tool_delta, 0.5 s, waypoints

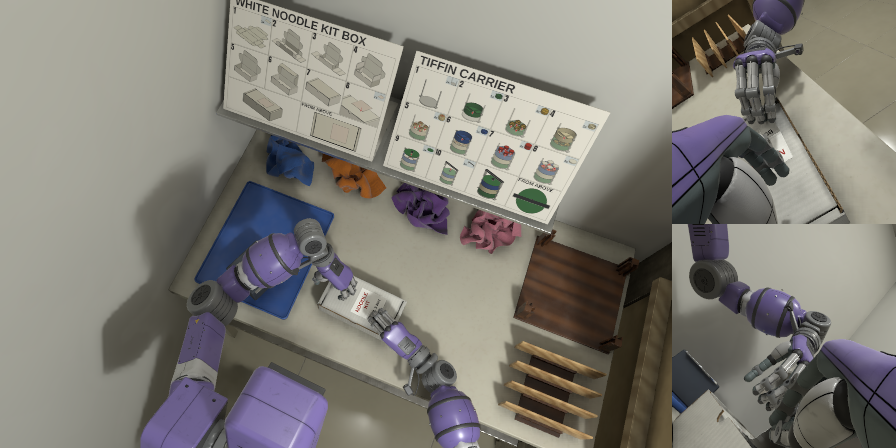R 96 1444 331, -52 49 70, -48 -84 24, 0, tips 15 43 124, 21 53 125, 4 51 123, -12 49 122. L -24 1411 409, -21 98 -2, -87 -18 46, 60, tips 15 -10 124, 21 -85 126, 4 -85 125, -13 -85 122. Base. Camera 2332, 0 92 39, 100 1 0

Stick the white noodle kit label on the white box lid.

R500500500t502511496i499492497m501496498r500501500 L489448520500501499501t500500500i501501500m500500500r500500500 B500500500
